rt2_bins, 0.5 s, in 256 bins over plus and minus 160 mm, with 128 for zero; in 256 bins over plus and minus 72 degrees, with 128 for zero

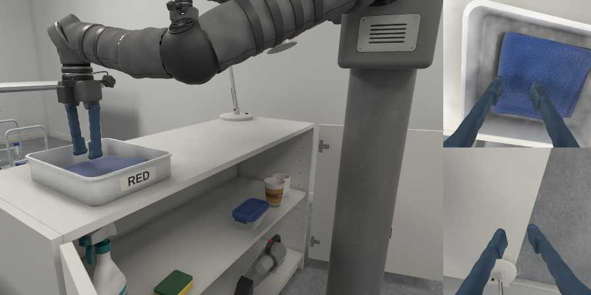R 654 -187 1076, 0 0 -100, 99 17 0, 34. L 634 352 842, -1 0 -100, -98 20 1, 44. Camera 84 878 1035, 36 -90 -26, -93 -37 0

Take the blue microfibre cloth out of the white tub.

0 128 128 128 128 128 128 185 128 126 112 128 128 128 165
